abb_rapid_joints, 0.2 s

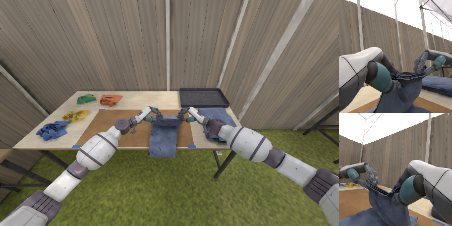R joints 43 48 -56 97 -12 12 92, 694 -74 992, 28 77 -57, 66 28 70, 1, tips 15 44 154, 26 64 155, 6 67 156. L joints 29 36 -31 97 112 -24 -45, 698 69 993, 28 -77 -58, -66 28 -70, 1, tips 21 -44 154, 31 -65 156, 6 -64 155. Torso joints 563. Base. Head 0 42. Camera 119 0 1550, 74 0 -67, 0 -100 0
T_ROB_R: MoveAbsJ [42.9,48.1,-56.3,96.9,-12.3,12.5,92.1], vmax, fine, tool0;
T_ROB_R: g_MoveTo 0.9;
T_ROB_R: Set_thumb [15.1,44.5,154.3];
T_ROB_R: Set_index [25.6,64.5,155.1];
T_ROB_R: Set_middle [6.1,67.1,156.3];
T_ROB_L: MoveAbsJ [28.7,36.3,-31.4,96.7,112.1,-23.6,-44.8], vmax, fine, tool0;
T_ROB_L: g_MoveTo 0.6;
T_ROB_L: Set_thumb [20.9,-43.8,154.1];
T_ROB_L: Set_index [31.1,-65.5,155.6];
T_ROB_L: Set_middle [5.9,-64.3,155.0];
Set_torso [563.1];
Set_base [0.0,0.0,0.0];
Set_head [-0.1,42.0];

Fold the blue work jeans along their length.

T_ROB_R: MoveAbsJ [36.1,47.4,-51.4,98.3,-12.9,13.7,87.3], vmax, fine, tool0;
T_ROB_R: g_MoveTo 0.0;
T_ROB_R: Set_thumb [24.4,78.0,141.9];
T_ROB_R: Set_index [28.2,44.8,147.2];
T_ROB_R: Set_middle [6.4,56.1,150.6];
T_ROB_L: MoveAbsJ [23.2,34.7,-27.7,98.1,113.9,-24.7,-51.6], vmax, fine, tool0;
T_ROB_L: g_MoveTo 0.0;
T_ROB_L: Set_thumb [24.8,-74.0,142.9];
T_ROB_L: Set_index [28.9,-46.8,147.1];
T_ROB_L: Set_middle [6.3,-55.3,150.2];
Set_base [0.1,-0.2,0.0];
Set_head [-0.1,41.9];
